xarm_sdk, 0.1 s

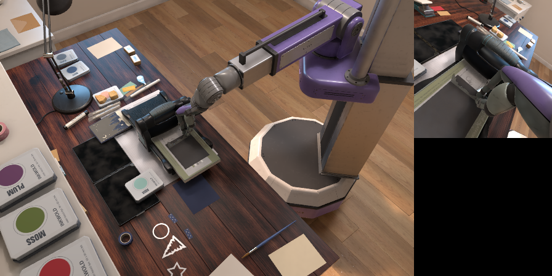R 550 431 88, -6 30 -95, 81 -54 -22, 0, tips 15 41 122, 21 53 121, 3 50 123, -12 48 119, -28 50 106. Camera 339 1228 1084, 10 -61 -78, -99 -16 -1
arm.set_servo_cartesian([550.0, 431.3, 87.6, -166.9, -12.4, 53.4])
arm.set_gripper_position(0)
arm.move_thumb(15.1, 40.9, 122.0)
arm.move_index(20.7, 52.9, 120.5)
arm.move_middle(3.4, 50.4, 123.1)
arm.move_ring(-12.5, 47.8, 119.3)
arm.move_little(-27.9, 49.7, 106.0)

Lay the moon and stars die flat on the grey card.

arm.set_servo_cartesian([549.4, 432.0, 85.7, -166.8, -12.4, 53.3])
arm.move_thumb(14.3, 54.0, 116.9)
arm.move_index(20.4, 46.8, 118.5)
arm.move_middle(4.3, 44.2, 120.1)
